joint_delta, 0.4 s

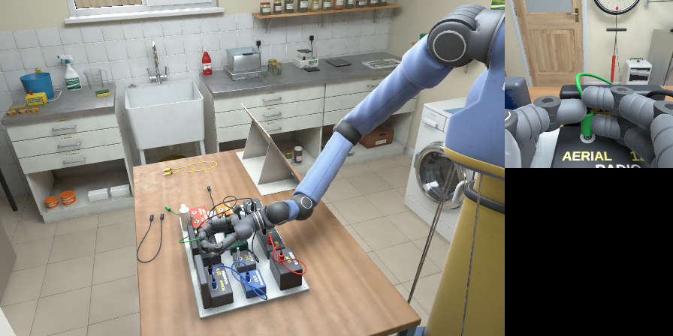R joints -15 42 -11 103 35 -25 131, 717 -632 95, 89 -42 -19, -44 -90 -6, 0, tips 0 -14 159, 15 2 160, -15 13 161. Torso joints 946. Base. Camera 1176 159 871, -57 -66 -50, -74 67 -3

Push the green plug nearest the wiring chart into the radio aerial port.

R498501499494491504507500t500514491i500490494m500488494 T499 B500500500
